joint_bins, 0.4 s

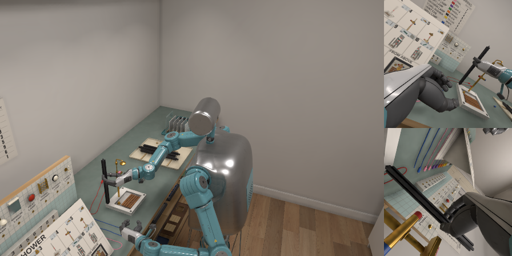R joints 82 1 -98 90 -23 -53 7, 583 164 209, 100 3 1, -3 100 -5, 9, tips 14 34 124, 20 59 125, 3 58 125. L joints -28 14 38 126 101 -53 11, 347 303 111, 36 -89 -26, -93 -38 0, 31, tips 15 -23 125, 21 -70 125, 4 -70 125. Torso joints 254. Base. Camera -190 1142 1125, 28 -85 -46, -94 -34 6

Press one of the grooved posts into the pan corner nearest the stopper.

126 127 128 126 126 129 129 0 128 128 128 128 128 128 128 128 128 128 128 128 128 128 128 128 83 128 128 128 128 128 128 128 128 128 128 128 128 128
